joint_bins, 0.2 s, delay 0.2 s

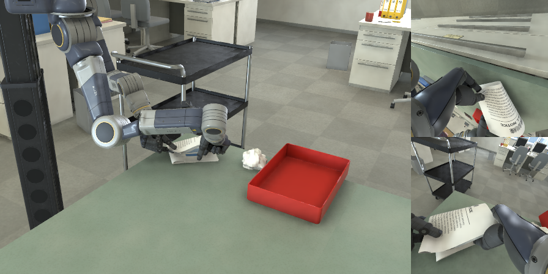R joints 57 38 -32 67 63 -105 -54, 438 -337 15, -30 28 -91, 70 72 -1, 11, tips 15 29 124, 15 65 125, 6 44 75, -10 40 66, -21 39 59. L joints -56 34 -22 72 0 -63 -98, 339 -314 32, 83 -37 -42, 56 47 68, 0, tips 12 -40 126, 17 -51 125, 6 -45 63, -10 -43 56, -22 -41 51. Torso joints 605. Camera 174 -1432 629, 21 87 -44, 97 -22 3

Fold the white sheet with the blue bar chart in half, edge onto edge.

128 128 128 128 128 128 128 28 128 128 128 128 128 128 128 128 128 128 128 128 128 128 128 126 133 129 119 126 127 134 0 128 128 128 128 128 128 128 128 128 128 128 128 128 128 128 128
